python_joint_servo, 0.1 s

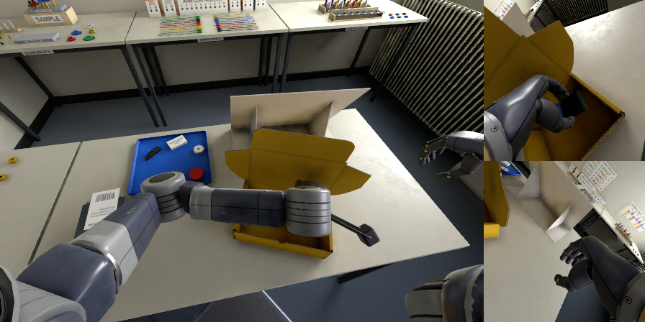R joints 102 88 -83 89 115 -64 -42, 410 -478 1051, 8 4 -100, 90 42 9, 32, tips 15 23 124, 21 70 125, 4 70 125, -12 71 122, -27 73 109. L joints -15 57 -74 99 23 -96 66, 335 -174 956, 0 0 -100, -87 50 1, 40, tips 15 -17 124, 24 -72 125, 6 -72 125, -10 -43 56, -22 -42 51. Torso joints 605. Base. Head 0 52. Camera 108 -4 1460, 62 0 -79, 0 -100 0
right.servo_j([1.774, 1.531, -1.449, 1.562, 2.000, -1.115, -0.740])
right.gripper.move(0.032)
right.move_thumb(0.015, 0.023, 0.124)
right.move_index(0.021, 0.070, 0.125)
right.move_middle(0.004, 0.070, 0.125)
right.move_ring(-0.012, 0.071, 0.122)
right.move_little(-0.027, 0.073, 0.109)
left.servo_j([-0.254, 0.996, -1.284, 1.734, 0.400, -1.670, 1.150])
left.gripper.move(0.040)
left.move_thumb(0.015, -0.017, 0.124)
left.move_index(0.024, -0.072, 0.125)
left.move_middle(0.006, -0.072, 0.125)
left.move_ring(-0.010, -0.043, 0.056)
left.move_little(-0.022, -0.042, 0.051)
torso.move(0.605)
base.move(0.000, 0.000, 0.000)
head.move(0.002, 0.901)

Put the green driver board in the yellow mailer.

right.servo_j([1.774, 1.531, -1.449, 1.562, 1.999, -1.114, -0.739])
right.gripper.move(0.031)
right.move_middle(0.004, 0.070, 0.126)
right.move_ring(-0.012, 0.070, 0.122)
right.move_little(-0.027, 0.072, 0.109)
left.servo_j([-0.228, 0.920, -1.367, 1.687, 0.317, -1.560, 1.170])
left.gripper.move(0.025)
left.move_thumb(0.017, -0.040, 0.119)
left.move_index(0.023, -0.058, 0.122)
left.move_middle(0.006, -0.061, 0.121)
left.move_little(-0.021, -0.041, 0.051)
head.move(0.004, 0.898)
